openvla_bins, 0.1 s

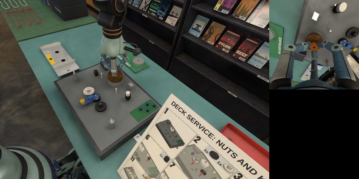R -79 -78 568, -6 66 75, -83 38 -41, 19, tips 0 -18 145, 15 9 145, -15 9 145. Base. Camera 1295, 6 -66 -75

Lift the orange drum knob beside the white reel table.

128 127 127 128 128 128 8 128 128 128 128 128 128 128 128 128 128 128 128
